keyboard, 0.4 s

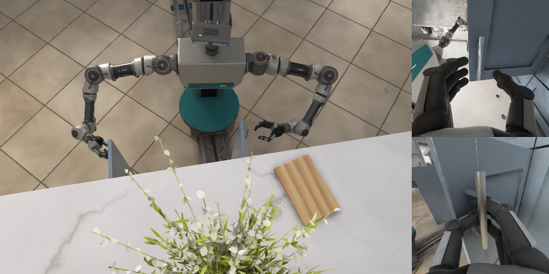R -512 1612 621, 81 0 -58, -58 0 -81, 0, tips 0 4 140, 23 -8 142, 0 11 149, -23 -8 142. L 320 1633 767, -96 -13 -23, 23 0 -97, 46, tips 0 33 145, 23 -30 147, 0 -31 147, -23 -31 147. Base. Camera 1790, 1 91 41, 100 -1 0

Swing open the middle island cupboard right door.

R> a9 s3 q1
